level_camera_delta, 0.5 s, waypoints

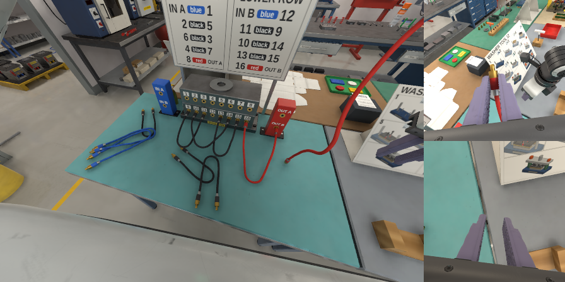R 503 336 212, 17 96 23, 81 0 -59, 30. L 328 33 275, 81 51 29, 34 0 -94, 15. Base. Head 10 52. Camera 1365, 0 79 62, 100 0 0

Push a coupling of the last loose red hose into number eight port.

R500500500 L403672466485479531485 E500500
